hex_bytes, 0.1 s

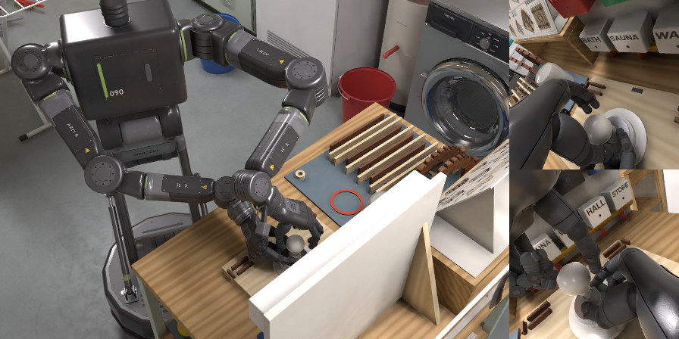R 63 1189 846, 88 45 -15, -17 0 -99, 12, tips 15 29 124, 15 66 125, 7 45 63, -10 43 56, -22 42 50. L 74 1140 840, 0 100 -1, -100 0 -6, 54, tips 16 -12 125, 24 -81 125, 7 -81 125, -10 -40 66, -21 -39 60. Base. Camera 2107, -2 72 69, 100 2 0

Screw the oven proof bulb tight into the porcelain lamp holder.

800800800800800800FFF8008008008008008008008008008008008008008008007F78058058097FF5496EB800800800800800800800800800800800800800800800800800800
